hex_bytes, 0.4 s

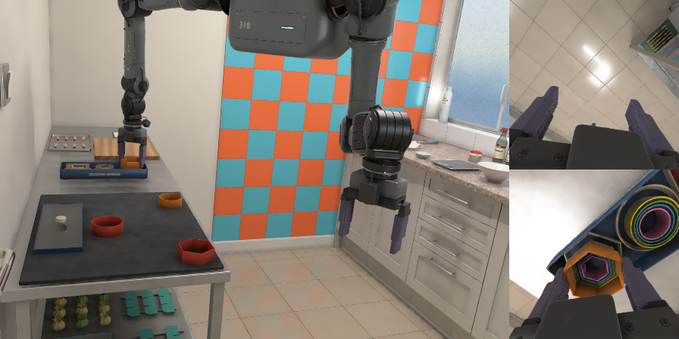R -422 462 1705, 0 100 -1, -98 0 19, 71. L 249 334 826, 0 100 0, -79 0 61, 94. Base. Camera 524, 2 26 97, 100 -9 0

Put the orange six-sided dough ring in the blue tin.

80480686B80080080045A800800800800800800000800800800
